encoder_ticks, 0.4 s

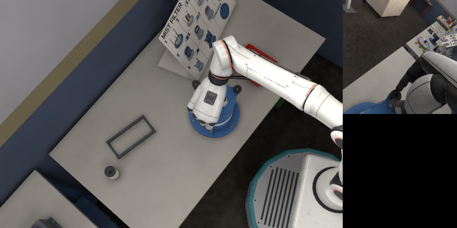R joints 24 15 89 3 104 -144, 563 -84 1059, 4 -1 -100, 15 99 0, 11, tips 22 43 177, 22 88 178, 9 64 89, -14 60 80, -31 59 72. Torso joints 461. Camera 474 298 2308, 18 -27 -95, -95 -29 -9
2318,2223,3055,2087,3231,408,11,22,43,177,22,88,178,9,64,89,-14,60,80,-31,59,72,461

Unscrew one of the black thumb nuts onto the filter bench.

2309,2248,3021,2047,3286,359,0,22,54,174,23,76,175,9,64,89,-15,60,80,-31,59,73,461
